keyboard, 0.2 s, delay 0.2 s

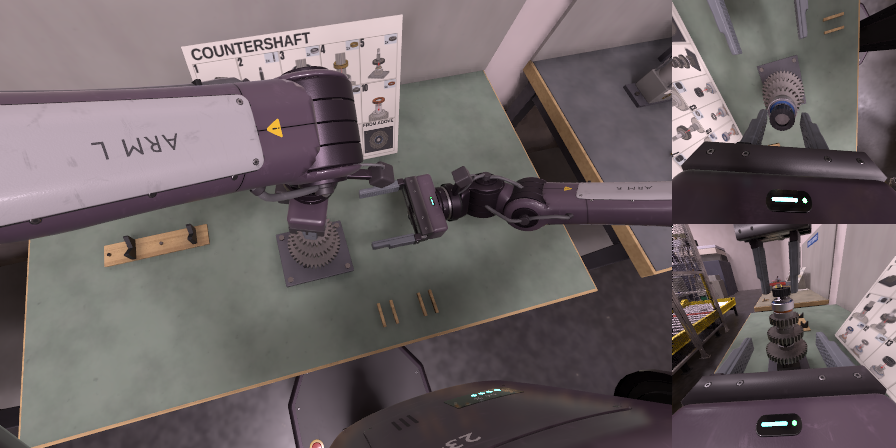R 91 561 222, -98 8 -20, -20 0 98, 90. L -14 500 198, 0 100 0, -9 0 -100, 47. Base. Camera 1577, 4 94 35, 100 -5 0

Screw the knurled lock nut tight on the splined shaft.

L> s1 q22
